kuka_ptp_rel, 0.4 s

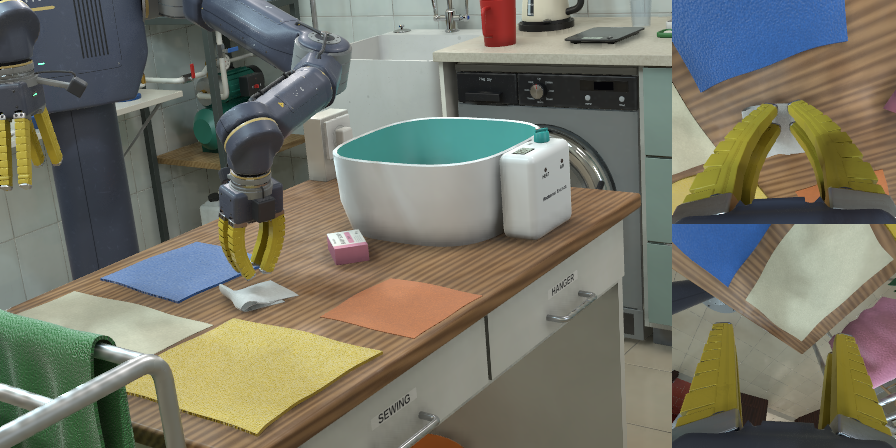R joints 80 31 -72 100 131 -131 49, 592 -140 236, 0 0 -100, 91 -42 0, 110. L joints 69 25 -80 69 118 -110 -86, 652 171 35, -20 -5 -98, -26 97 0, 11. Camera 2342 -215 634, -91 29 -30, 33 94 -10

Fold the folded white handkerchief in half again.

R: PTP_REL {A1 0.02, A2 0.02, A3 -0.01, A4 0.07, A5 0.01, A6 0.01, A7 0.05}
L: PTP_REL {A1 0.50, A2 -3.76, A3 2.94, A4 -6.78, A5 -11.05, A6 4.59, A7 -10.34}
L: GRIP(58.6)
